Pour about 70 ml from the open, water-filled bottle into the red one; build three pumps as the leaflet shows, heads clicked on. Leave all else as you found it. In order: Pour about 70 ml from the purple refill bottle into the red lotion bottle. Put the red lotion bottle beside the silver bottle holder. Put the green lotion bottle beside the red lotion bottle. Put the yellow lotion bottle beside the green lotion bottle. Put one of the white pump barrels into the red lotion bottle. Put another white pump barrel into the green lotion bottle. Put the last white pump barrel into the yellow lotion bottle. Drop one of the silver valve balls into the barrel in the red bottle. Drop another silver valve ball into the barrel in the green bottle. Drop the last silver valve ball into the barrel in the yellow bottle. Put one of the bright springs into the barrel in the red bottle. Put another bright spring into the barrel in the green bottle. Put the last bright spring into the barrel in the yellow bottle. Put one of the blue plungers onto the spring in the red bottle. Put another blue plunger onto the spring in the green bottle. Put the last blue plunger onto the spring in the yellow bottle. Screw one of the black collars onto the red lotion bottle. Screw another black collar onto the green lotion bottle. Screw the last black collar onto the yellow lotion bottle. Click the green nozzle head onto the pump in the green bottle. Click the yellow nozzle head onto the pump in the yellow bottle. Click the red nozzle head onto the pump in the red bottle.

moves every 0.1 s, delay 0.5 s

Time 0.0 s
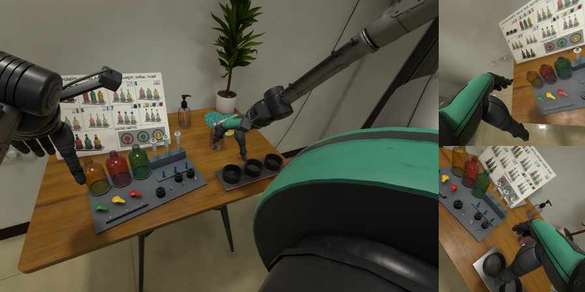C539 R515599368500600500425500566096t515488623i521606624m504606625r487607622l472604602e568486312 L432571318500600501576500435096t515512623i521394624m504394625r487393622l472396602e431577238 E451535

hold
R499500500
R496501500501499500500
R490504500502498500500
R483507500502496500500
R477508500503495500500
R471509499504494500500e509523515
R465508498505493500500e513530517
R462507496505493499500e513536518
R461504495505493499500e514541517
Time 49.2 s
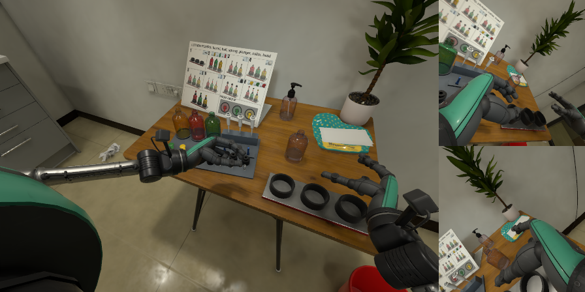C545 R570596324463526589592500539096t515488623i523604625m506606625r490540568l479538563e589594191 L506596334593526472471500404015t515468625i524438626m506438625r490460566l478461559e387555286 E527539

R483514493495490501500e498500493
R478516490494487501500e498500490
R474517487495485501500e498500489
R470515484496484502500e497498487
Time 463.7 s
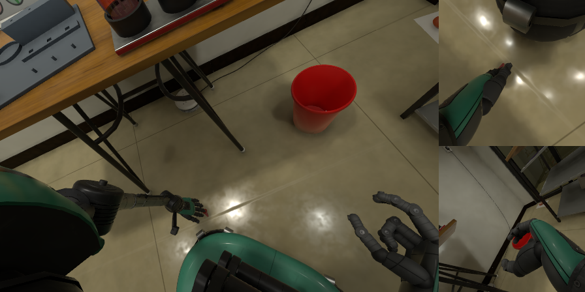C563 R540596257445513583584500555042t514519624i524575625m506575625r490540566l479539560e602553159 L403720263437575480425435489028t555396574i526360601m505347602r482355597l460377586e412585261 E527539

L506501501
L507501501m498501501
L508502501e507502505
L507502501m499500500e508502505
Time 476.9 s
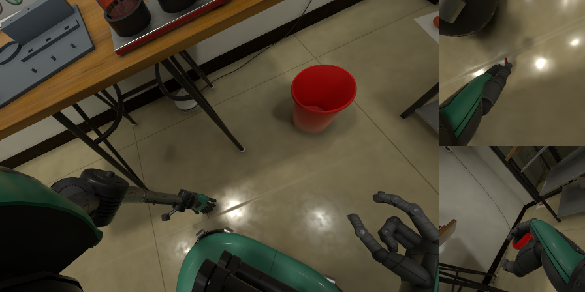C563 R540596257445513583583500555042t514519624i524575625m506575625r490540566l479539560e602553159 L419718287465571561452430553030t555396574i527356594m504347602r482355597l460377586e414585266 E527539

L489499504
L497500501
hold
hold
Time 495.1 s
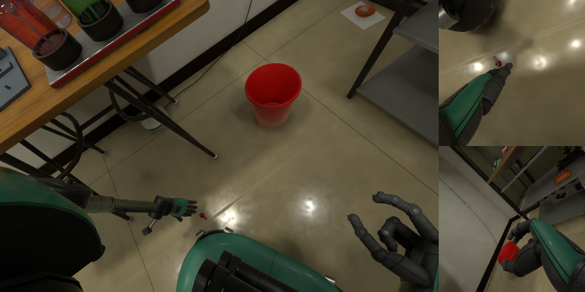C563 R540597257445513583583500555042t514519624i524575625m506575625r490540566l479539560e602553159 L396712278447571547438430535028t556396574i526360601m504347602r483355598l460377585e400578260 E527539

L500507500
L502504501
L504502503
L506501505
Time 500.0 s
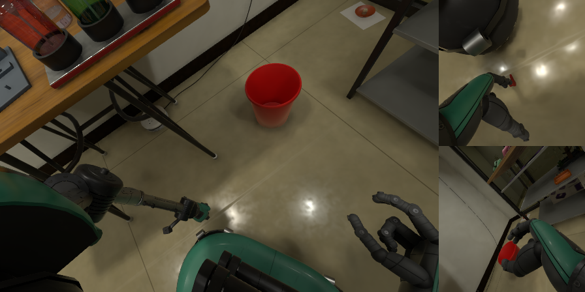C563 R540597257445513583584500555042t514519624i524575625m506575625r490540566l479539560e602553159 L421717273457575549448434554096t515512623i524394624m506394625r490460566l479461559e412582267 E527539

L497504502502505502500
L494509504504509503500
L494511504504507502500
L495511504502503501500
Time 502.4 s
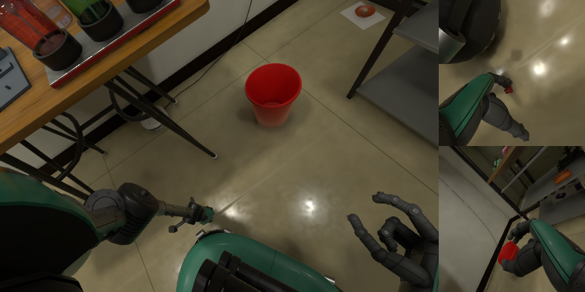C563 R540597257445513583584500555042t514519624i524575625m506575625r490540566l479539560e602553159 L422727272461574556459432561096t515512623i524394624m506394625r490460566l479461559e429592258 E527539

Lt499488500i500512500m500512500
L500499499t500495500i499502500m500502500
Lt501488500i499505500m500505500r500499498l500500498
Lt501478497i499510499m500510498r500500497
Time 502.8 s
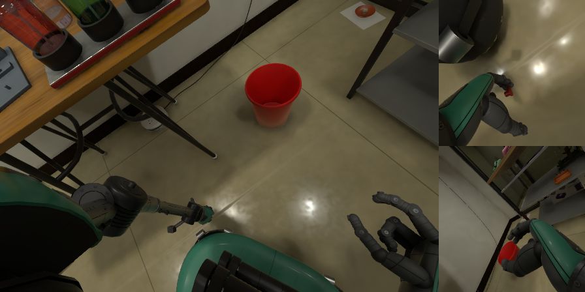C563 R540597257445513583584500555042t514519624i524575625m506575625r490540566l479539560e602553159 L422725272461573556459432560087t516504624i524403626m506402625r490460566l479461559e423589262 E527539

Lt502471494i499515498m500515497r500500497l501500497
Lt502475494i499515498m500515497r500500497
Lt501483495i499513498m500513498r500500497l501499498
Lt498518505i501497502m501498503r500500502l500500502
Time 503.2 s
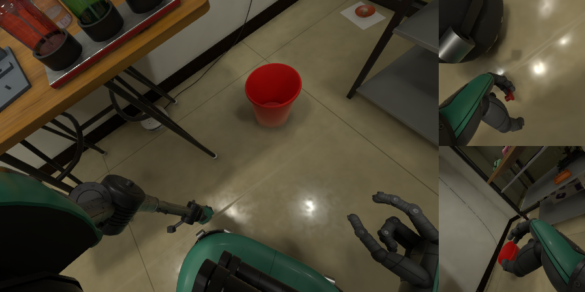C563 R540597257445513583584500555042t514519624i524575625m506575625r490540566l479539560e602553159 L422724272461573556459432560060t515490624i524415626m506415625r490460566l479461559e422589262 E527539

Lt498519506i501497502m501494503r500500504l500501504
Lt498510504m501498502
Lt501487497i499507498m500507498r500499499l500500499
Lt502474492i499512497m500513496r500500497l501500497
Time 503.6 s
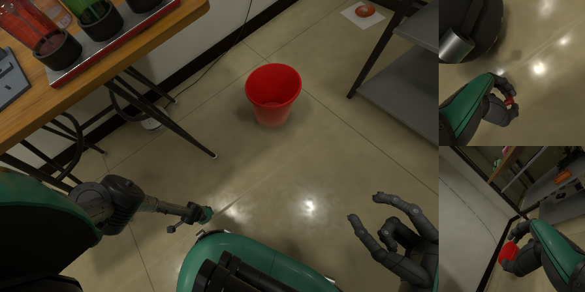C563 R540597257445513583584500555042t514519624i524575625m506575625r490540566l479539560e602553159 L422724272461573556459432560013t517460619i523432624m505431622r490460562l479460556e422589263 E527539

Li499511497m500511496r500500497
Lt500491497i499505499m500506498r500500497l501499497
Lt500493497i499504499m500506498r500500497l501500498
Lt500493497l500500498
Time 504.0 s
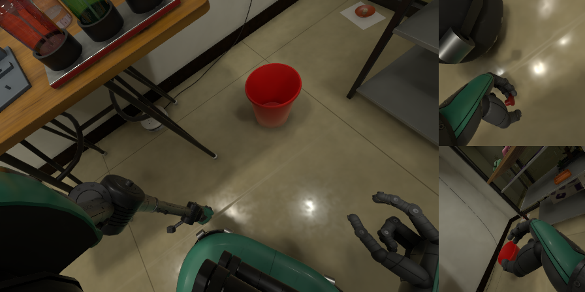C563 R540597257445513583584500555042t514519624i524575625m506575625r490540566l479539560e602553159 L422724272461573556459432560028t515473624i524431625m506429625r490460566l479461559e422589262 E527539

Lt500492497i500505499m500507498r500500497l500500498
Lt500494498m500506499l500500498
Lt499496499m500505499r500499497l500499498
Lt498499501i500502500m500503500
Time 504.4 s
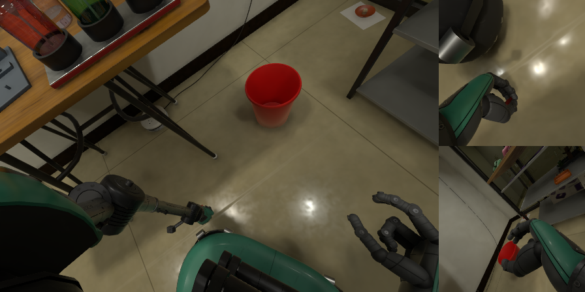C563 R540597257445513583584500555042t514519624i524575625m506575625r490540566l479539560e602553159 L422724272461573556459432560000t518453619i523442623m506439622r490460562l479460555e422589263 E527539

Lt498502502i500500501m500502500l500499499
L500496500t498505502i500498501m500501500r500499499l500499499
L500491500t498506502i500498501m500501500r499498500l500499500
L499485500t498506502r499499501l500500501
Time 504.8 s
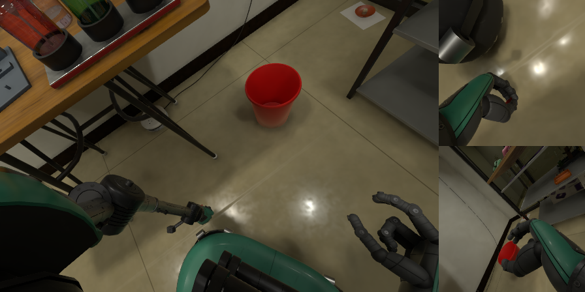C563 R540597257445513583584500555042t514519624i524575625m506575625r490540566l479539560e602553159 L422724272461573556459432560000t518453619i523443623m506440623r490460559l479461553e422589263 E527539

L500480500t498505502i500498501m500500501r500500503l501501503
L500477500i500498501r500501503l501501503
L500477500t499502501i500498501r500501503l501501503
L500483499r500501503l500501503
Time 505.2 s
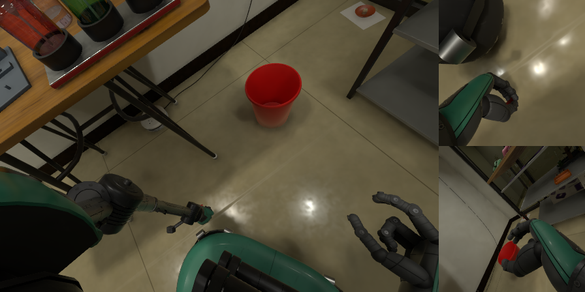C563 R540597257445513583584500555042t514519624i524575625m506575625r490540566l479539560e602553159 L422723272461573556459432560000t517456621i523443624m506439624r490459557l478459551e421588263 E527539

L500491500r500500503
Lt499501500r500500502l500500502
Lr500500502
hold
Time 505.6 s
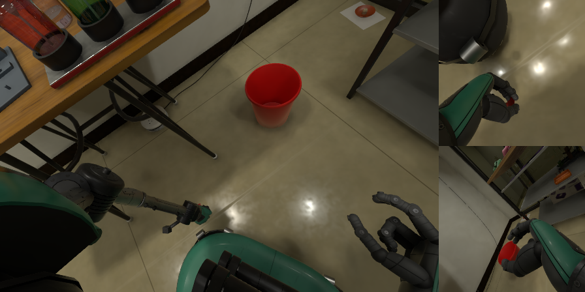C563 R540597257445513583584500555042t514519624i524575625m506575625r490540566l479539560e602553159 L422715272461573556459432560007t516462624i523441625m506438626r490459560l479460554e412582268 E527539

Lt499497500i500501500m500503499
Lt500493498i500503499m500505498r500500498l500500499
Lt500490497i500504499m500506498r500500497l501500498
Lm500505498
Lm500505498r500500497l501499498
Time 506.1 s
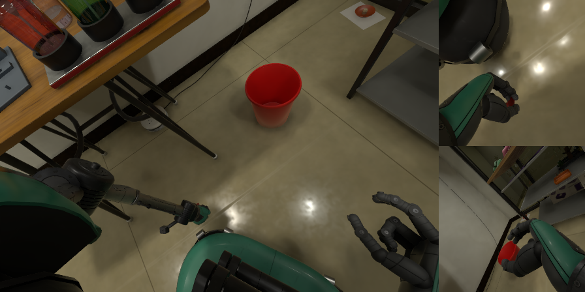C563 R540597257445513583584500555042t514519624i524575625m506575625r490540566l479539560e602553159 L422711272462573556459432560008t516463624i523441625m506438626r490459563l478461557e408579270 E527539

Lt499495498i499501499l500499498
Li499502499r500500497l500500498
Lr500499497l500500498
Ll500499498
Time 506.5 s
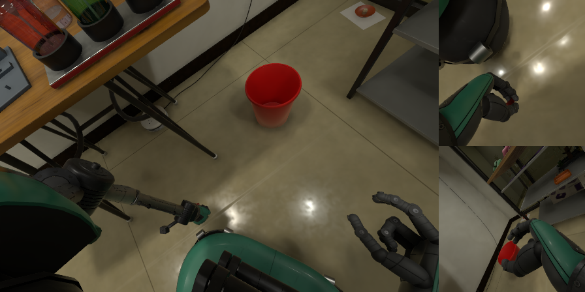C563 R540597257445513583584500555042t514519624i524575625m506575625r490540566l479539560e602553159 L422711272461573556459432560001t516458623i523444624m506440625r490459562l479461557e408579270 E527539

R500498500 L500498501r500499498l500499498
R500493500e499494499 L501494502r500499498e503494502
R500487500501500500500e498488497 L501488503l500499499e505487500
R500481500e496482495 L502482504r499499499e507481496
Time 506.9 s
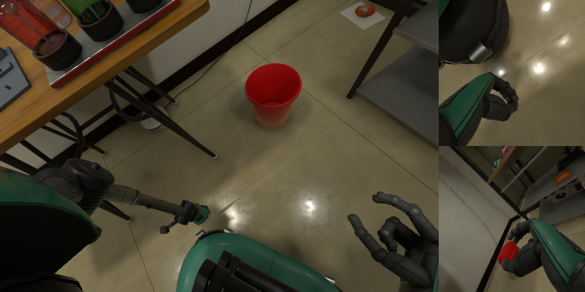C563 R540597257445513583584500555042t514519624i524575625m506575625r490540566l479539560e602553159 L422711272461573556459432560000t517455622i523445624m506442624r490459559l479460554e408579270 E527539

R500478500e495479494 L500478501501500500500e506477493
R500474500500500499500e496475494 L500474502e504473494
R500471500e497473494 L501472501e502471495
R500474500e496475494 L500474501e504473494
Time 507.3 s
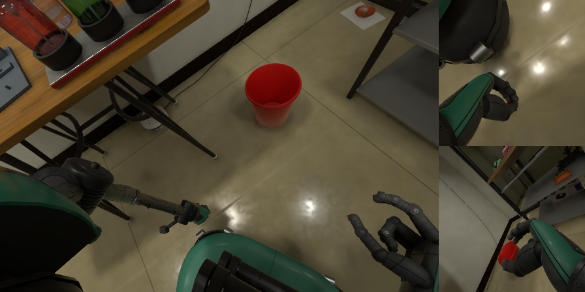C563 R540596257446513583584500555042t514519624i524575625m506575625r490540566l479539560e602553159 L423711273462573556459432560000t517456622i523445624m506442625r490458557l478459552e408579270 E527539

R500478499e495477494 L500477500e506475492
R500479499e494478495 L500479500500499499500e507476492
R500478500e495478495 L500478499e507476492
R500478500500500500500e495477495 L499477500500500500500e507476492
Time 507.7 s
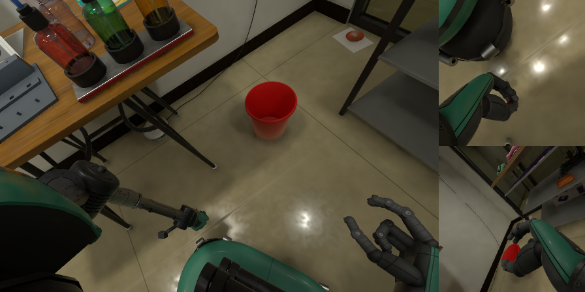C561 R542599262447512584584499554042t514519624i524575625m506575625r490540566l479539560e601555160 L425714280462572558460431560000t517456622i523445624m506441625r490457556l478458551e413580274 E527539

R500479500e494478495 L500479500e509477491
R500479500e495478495 L500479499e509478491
R500480500e495478496 L500479499e509478491
R500479500e495478496 L500478500e509477491
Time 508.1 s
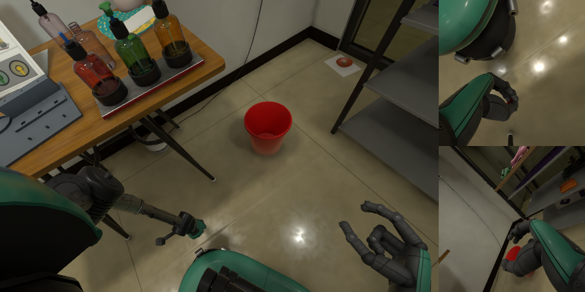C557 R546603268448512584585499553042t514519624i524575625m506575625r490540566l479539560e601561163 L430719288463573558460431560000t517456622i523445624m506441625r489457556l478458551e418586280 E527539

R500479500e495478496 L499479500e509478490
R500479499e496478496 L500479499e509478490
R500479499e496478496 L499478499e507477492
R500480500499500500500e496478496 L500478499e508478491
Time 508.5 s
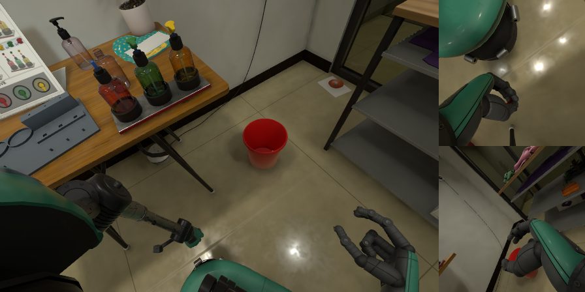C554 R549608273449512585585499552042t514519624i524575625m506575625r490540566l479539560e601565166 L433723294464573559460431561000t517456622i523445624m506441625r489457556l478458551e424589283 E527539

R500479500e496478496 L500478498e508478490
R500479500e496478497 L500479498e509479489
R500480499e496479497 L500479499e510480489
R500482500e496480497 L499481499e513482485
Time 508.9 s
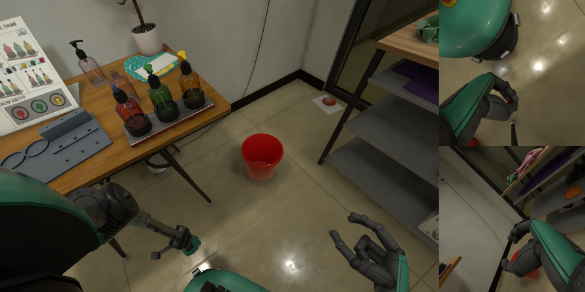C551 R551612278449512585586499551042t514519624i524575625m506575625r490540566l479539560e601569169 L435727300464573559461431561000t517456622i523445624m506441625r489457556l478458551e431593284 E527539

R500486500499500500500e495481498 L499484499e518487474
R500491500e496487499 L500489499e515493474
R500496499 L500495498e507498485
L499501498499500501500
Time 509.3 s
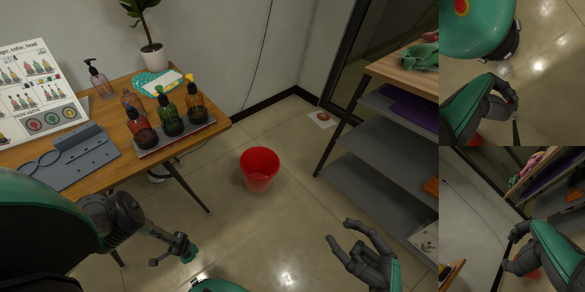C549 R554615282449513585586499551042t514519624i524575625m506575625r490540566l479539560e601570172 L438730304465573559461431561000t517456622i523445624m506441625r489457556l478458551e436594285 E527539

hold
hold
hold
R491489503
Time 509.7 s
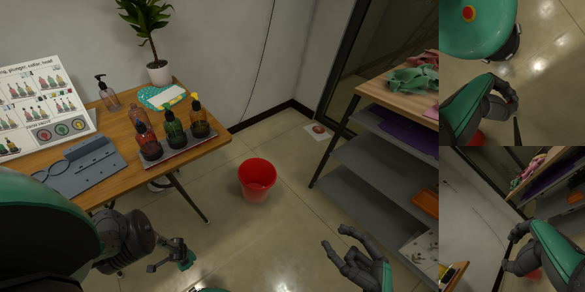C546 R556620287450513585586500551042t514519624i524575625m506575625r490540566l479539560e601575175 L440734309465573559462431562000t517456622i523445624m506441625r489457556l478458551e445600282 E527539

R482480506
R478476508
R478476508
R478476508
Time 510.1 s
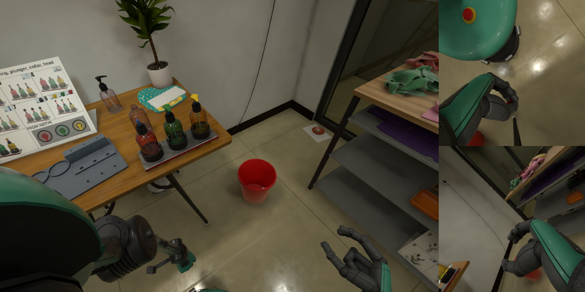C547 R556621287450514585586500551042t514519624i524575625m506575625r490540566l479539560e601575175 L440735308464573558462432563000t517456622i523445624m506441625r489457556l478458551e445601280 E527539

R478476508
R478476508
R480477507
R487485504
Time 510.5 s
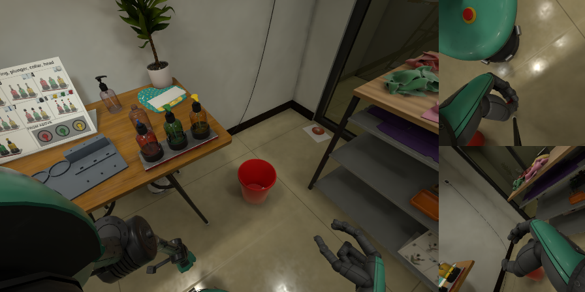C546 R552615288450514585586500551042t514519624i524575625m506575625r490540566l479539560e600577176 L440735308464573558462432563000t517456622i523445624m506441625r489457556l478458551e445601280 E527539

R495494502
hold
hold
hold
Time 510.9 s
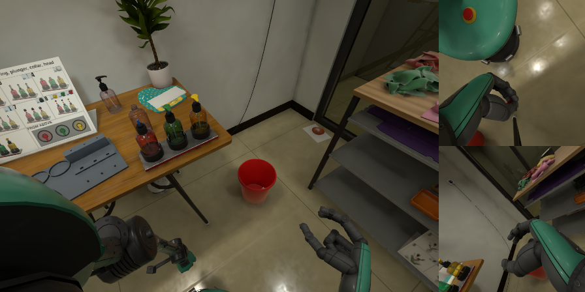C546 R541605292450514585586500551042t514519624i524575625m506575625r490540566l479539560e597581177 L440735308464573558462432563000t517456622i523445624m506441625r489457556l478458551e445601280 E527539

B500501504
B501503512
B502506522
B503509532
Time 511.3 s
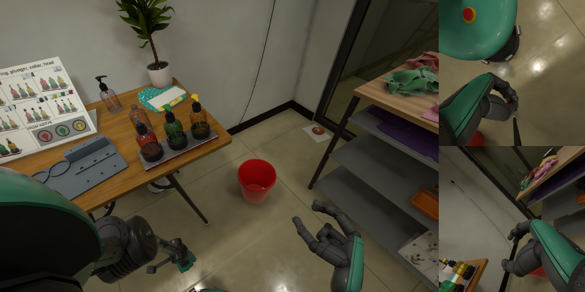C546 R538601293450514585586500551042t514519624i524575625m506575625r490540566l479539560e595583179 L440735308464573558462432563000t517456622i523445624m506441625r489457556l478458551e445601280 E527539

B504511541
R499499500 B505513549
B505514556
B505516563
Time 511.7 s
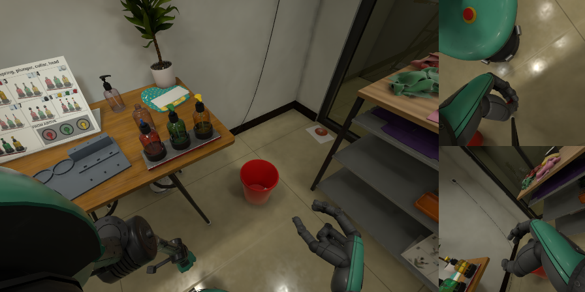C546 R538601294450513585586500551042t514519624i524575625m506575625r490540566l479539560e595583178 L439735308464573558462432562000t517456622i523445624m506441625r489457556l478458551e446601280 E527539

B506518570
B507520576
B507521580
B507522582
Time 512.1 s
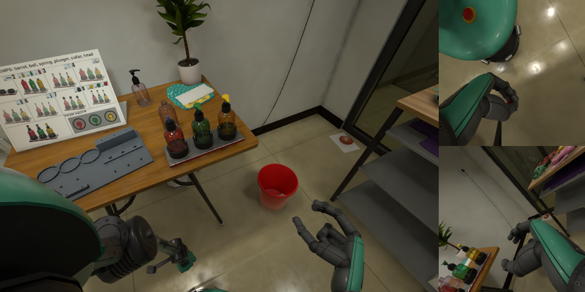C546 R538601293450513585586500551042t514519624i524575625m506575625r490540566l479539560e595583176 L439735308464573558462432563000t517456622i523445624m506441625r489457556l478458551e447601280 E527539

B507523584
B507523586
B507523586
B507522585
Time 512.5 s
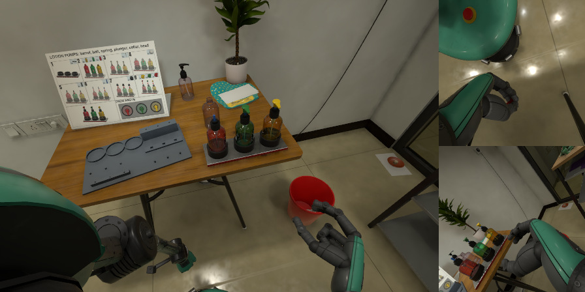C546 R538601293450514585586500551042t514519624i524575625m506575625r490540566l479539560e595583175 L440735308464573558462432563000t517456622i523445624m506441625r489457556l478458551e448601280 E527539

B506521582
B506521579
B506520575
B506518569
